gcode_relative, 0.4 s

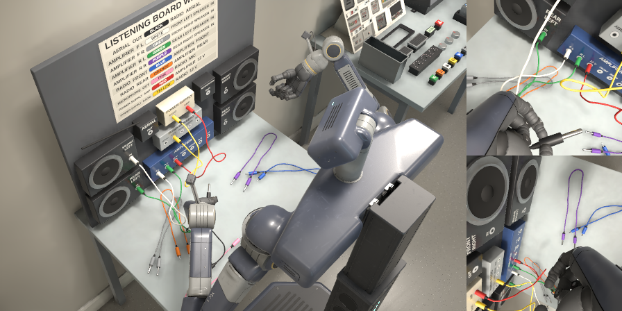R 478 -240 380, 38 92 -10, 9 -14 -99, 12, tips 17 27 107, 17 66 108, 6 43 74, -10 40 66, -21 39 60. L 382 121 220, 9 -83 -55, -68 -45 58, 2, tips 18 -34 107, 18 -56 109, 7 -45 63, -10 -43 56, -22 -42 51. Base. Camera -272 718 1571, 42 -45 -79, -71 -70 2

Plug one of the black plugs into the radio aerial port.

T1 G91 G1 X0.0 Y0.0 Z0.0 A0.0 B0.0 C0.0 S11.9
T2 G91 G1 X28.1 Y-4.6 Z34.8 A-1.5 B6.7 C14.7 S0.0
T2 M100 (thumb) 0.1 -5.1 -4.0
T2 M100 (index) 1.0 5.0 -4.0
